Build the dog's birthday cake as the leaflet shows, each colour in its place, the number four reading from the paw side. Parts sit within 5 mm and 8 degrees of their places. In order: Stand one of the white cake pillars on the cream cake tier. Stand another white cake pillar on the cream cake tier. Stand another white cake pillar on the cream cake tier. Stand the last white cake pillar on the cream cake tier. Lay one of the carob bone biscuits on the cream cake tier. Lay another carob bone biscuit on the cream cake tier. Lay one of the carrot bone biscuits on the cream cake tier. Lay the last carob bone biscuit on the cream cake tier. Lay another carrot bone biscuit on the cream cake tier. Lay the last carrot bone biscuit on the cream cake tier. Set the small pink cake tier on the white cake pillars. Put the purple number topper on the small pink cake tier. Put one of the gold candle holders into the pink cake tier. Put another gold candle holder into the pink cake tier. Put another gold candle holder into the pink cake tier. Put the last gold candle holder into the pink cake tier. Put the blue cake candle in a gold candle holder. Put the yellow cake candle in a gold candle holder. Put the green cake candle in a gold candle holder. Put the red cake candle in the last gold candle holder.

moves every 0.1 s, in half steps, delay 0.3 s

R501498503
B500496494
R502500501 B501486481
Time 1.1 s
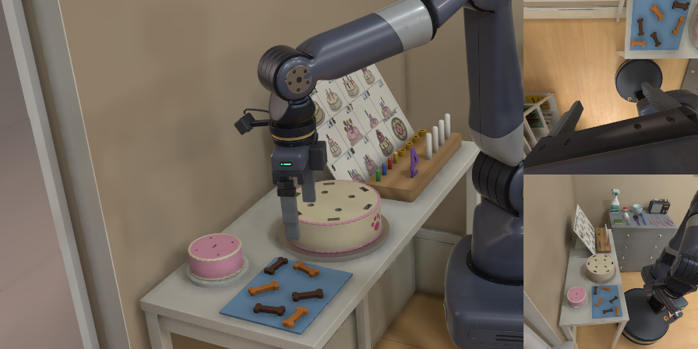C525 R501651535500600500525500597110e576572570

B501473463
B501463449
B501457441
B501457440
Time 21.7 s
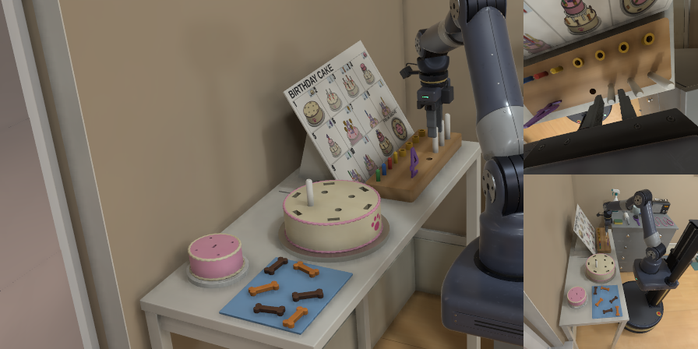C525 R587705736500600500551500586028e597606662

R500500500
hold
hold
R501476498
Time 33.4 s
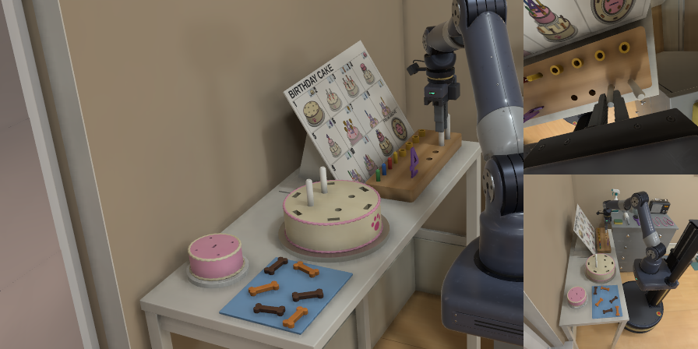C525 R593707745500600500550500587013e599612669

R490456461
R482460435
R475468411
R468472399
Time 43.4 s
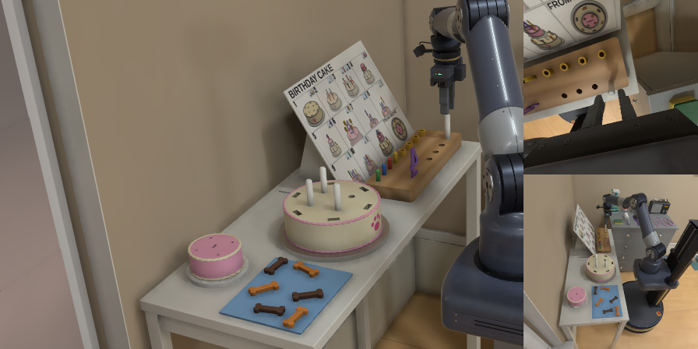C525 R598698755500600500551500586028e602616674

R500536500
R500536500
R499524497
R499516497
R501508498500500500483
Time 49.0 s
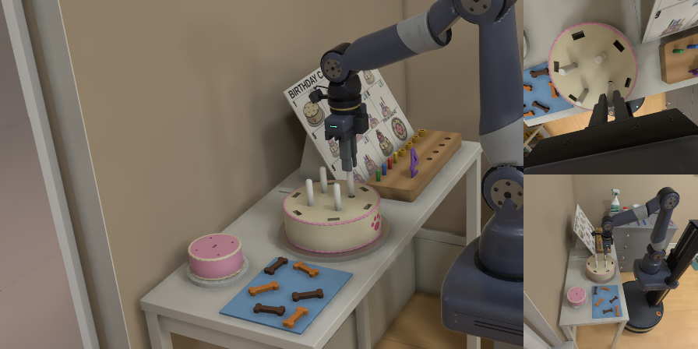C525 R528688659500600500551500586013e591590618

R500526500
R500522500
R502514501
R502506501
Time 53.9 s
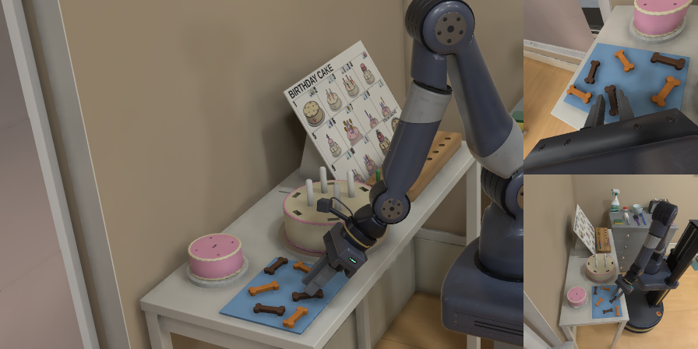C525 R499719592428570494491499600023e567597601

R502502501
hold
hold
R502498501500500500489
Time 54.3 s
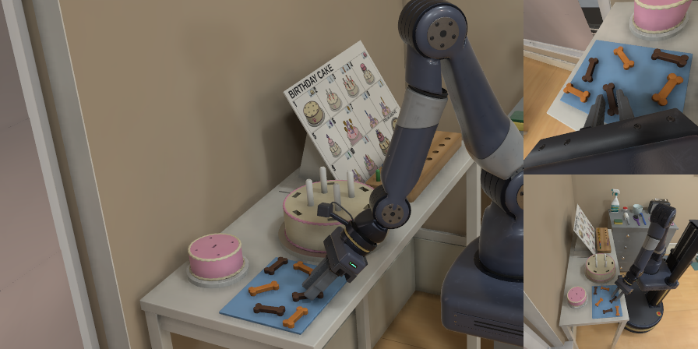C525 R500721593428570494491500600023e564599601

R502500501
hold
hold
hold
hold
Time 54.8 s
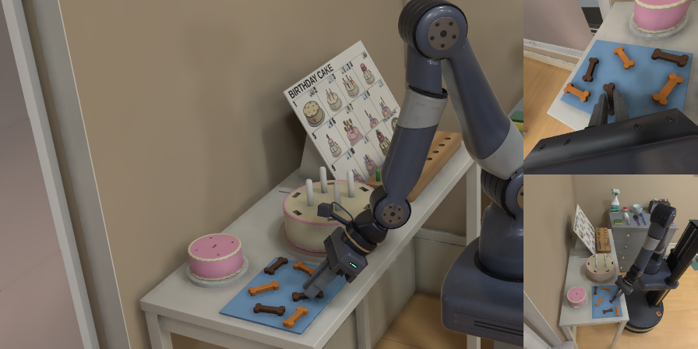C525 R500721592428570494491499600013e564599601

R501478503500498500500
R498452508502496496500
R495432527510490489500
R495426549516486481500
R496434570523482469500
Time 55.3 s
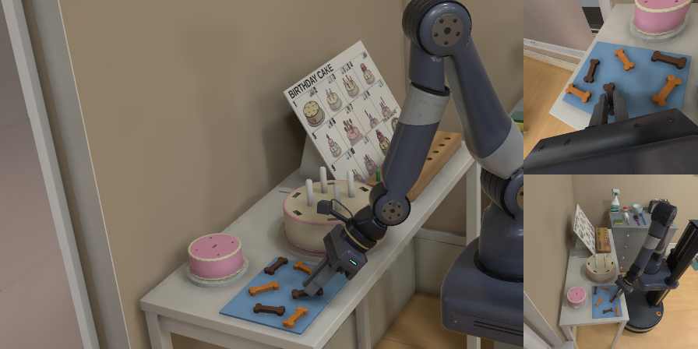C525 R500719593429570494491499600013e566598601

R496446583526482457500
R497458590529482452500
R497468586528482449500
R500476580524484447500
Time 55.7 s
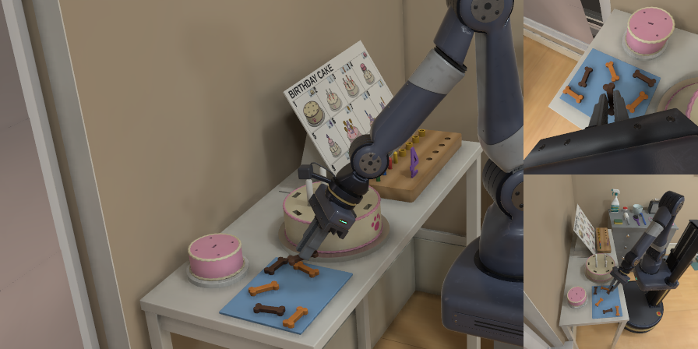C525 R499703604444583496478489597013e585591608

R501478577521488446500
R501482577519490445500
R499486578517492444500
R501488579515496445500
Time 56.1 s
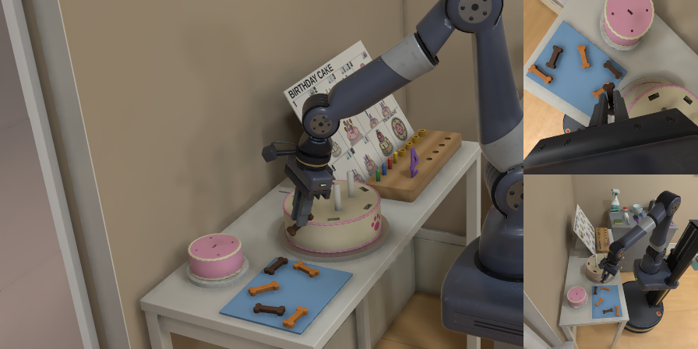C525 R499696622479597508460484590013e583592611

R501492577511500447500
R500502558507502459500
R500512536505502473500
R501514516502500487500
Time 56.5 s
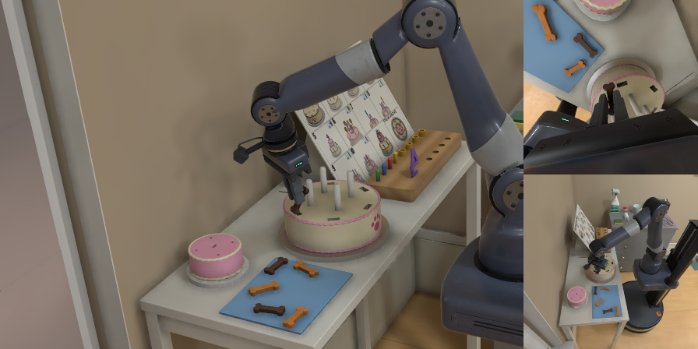C525 R499693639519597518451493587013e565598615

R502512505
R502508501
hold
hold
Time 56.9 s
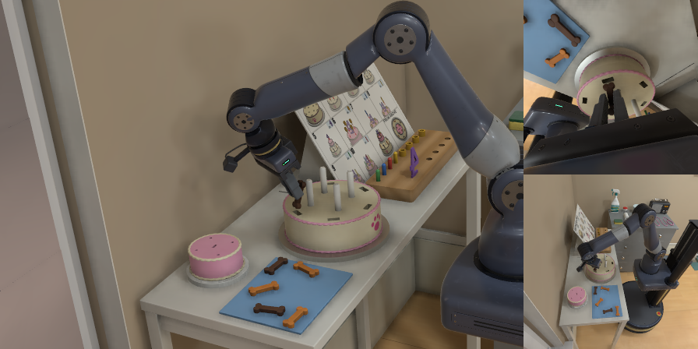C525 R499695646536591520451500587013e554605619

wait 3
R502504501
R502510501
R502510501
R504506502
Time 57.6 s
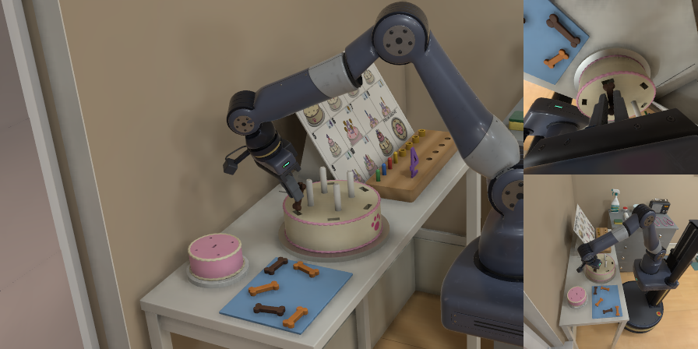C525 R499696646535591520451500587013e553605619

R505504503
R504504502501500498500
R500504500507500490500
R497506496513500479500
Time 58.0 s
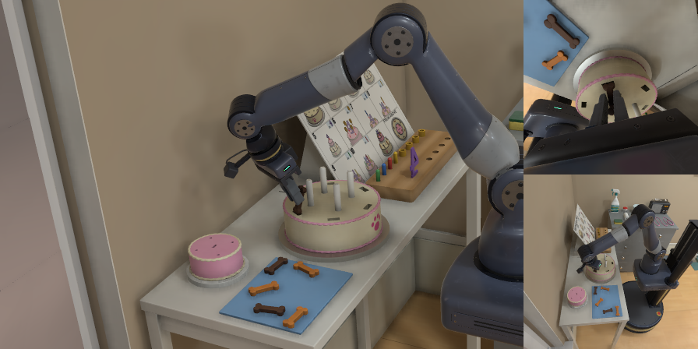C525 R499698646535591520451500587013e552606620

R494508495516500472500
R493510496516500472500
R496512496513500475500
R499510497511500479500
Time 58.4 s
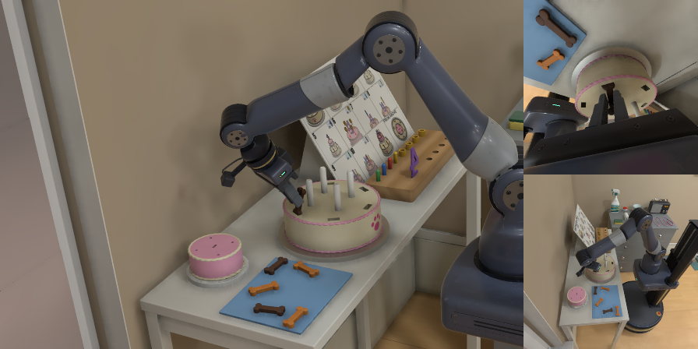C525 R498699646545586526451500587013e548609619

R500508500509500487500
R500506500505500494500
hold
hold
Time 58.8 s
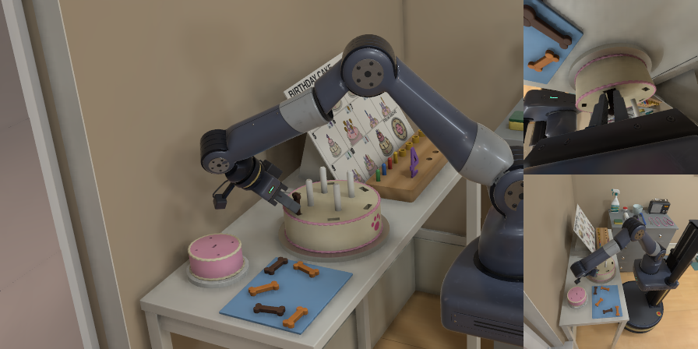C525 R497701645559573533451500587013e538618617

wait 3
R504498500
hold
R504498502
hold
